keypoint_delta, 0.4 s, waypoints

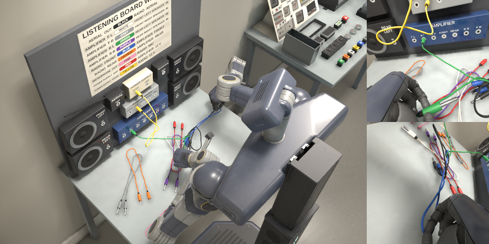R 204 1538 1293, -1 100 0, -70 0 -71, 0, tips 18 39 107, 19 51 108, 7 45 63, -11 43 56, -22 42 51. L 39 1447 939, 13 92 36, 94 0 -35, 0, tips 17 -35 106, 19 -56 108, 7 -45 63, -10 -43 56, -22 -42 51. Base. Camera 1571, 2 79 62, 100 -2 0

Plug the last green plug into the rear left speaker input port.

R513500508502499499502499499t502518488i503484488m500499500r501500500l501500500 L500499500496501502505501499t503483490i504516489m500500500r500500499l501501500 B500500500
